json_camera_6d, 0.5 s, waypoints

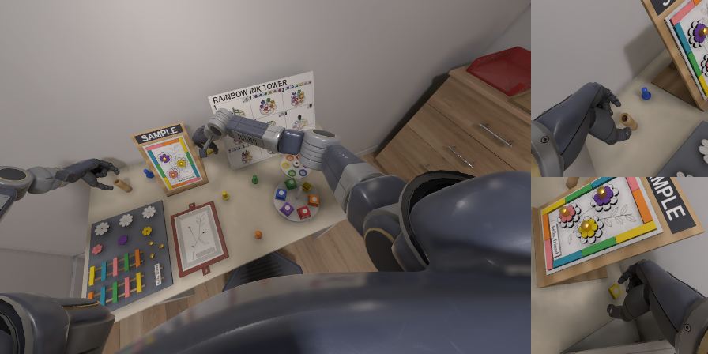R -241 -118 752, 2 35 94, -93 -33 15, 31, tips 16 15 124, 15 78 125, 7 44 74, -10 40 66, -21 39 59. L -563 8 652, 21 45 87, 4 88 -47, 30, tips 15 -15 124, 15 -78 126, 6 -43 74, -10 -40 66, -21 -39 60. Base. Head -15 60. Camera 661, 0 -50 -87
{"right": {"position": [-0.241, -0.118, 0.752], "rotation": [-0.359, 0.877, -0.319, -0.933, -0.329, 0.145], "gripper": 0.031, "thumb": [0.016, 0.015, 0.124], "index": [0.015, 0.078, 0.125], "middle": [0.007, 0.044, 0.074], "ring": [-0.010, 0.040, 0.066], "little": [-0.021, 0.039, 0.059]}, "left": {"position": [-0.563, 0.008, 0.652], "rotation": [0.978, -0.132, -0.163, 0.041, 0.884, -0.465], "gripper": 0.030, "thumb": [0.015, -0.015, 0.124], "index": [0.015, -0.078, 0.126], "middle": [0.006, -0.043, 0.074], "ring": [-0.010, -0.040, 0.066], "little": [-0.021, -0.039, 0.060]}, "base": [0.000, 0.000, 0.000], "head": [-0.268, 1.047]}

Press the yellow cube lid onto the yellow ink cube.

{"right": {"position": [-0.259, -0.142, 0.794], "rotation": [-0.540, 0.825, -0.166, -0.836, -0.504, 0.216], "gripper": 0.031, "thumb": [0.015, 0.015, 0.124], "index": [0.015, 0.078, 0.125], "middle": [0.007, 0.044, 0.074], "ring": [-0.010, 0.040, 0.066], "little": [-0.021, 0.039, 0.059]}, "left": {"position": [-0.564, 0.008, 0.652], "rotation": [0.978, -0.132, -0.163, 0.041, 0.884, -0.465], "gripper": 0.030, "thumb": [0.015, -0.015, 0.124], "index": [0.015, -0.077, 0.126], "middle": [0.006, -0.044, 0.073], "ring": [-0.010, -0.040, 0.065], "little": [-0.021, -0.039, 0.060]}, "base": [0.000, 0.000, 0.000], "head": [-0.267, 1.046]}
